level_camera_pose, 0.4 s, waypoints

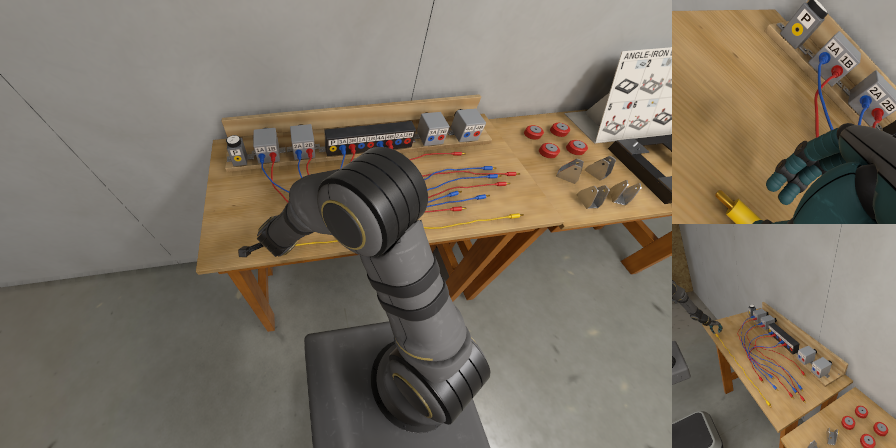R -152 661 412, -6 100 1, -15 -2 99, 22, tips 13 22 104, 20 57 105, 5 57 105. Base. Head -9 55. Camera 1553, 0 82 58, 100 0 0
R462665353494600501485498599022t500500500i500500500m500500500 B500500500 E500500

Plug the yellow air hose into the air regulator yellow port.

R462673353494600501483497599023i500501500m500501500
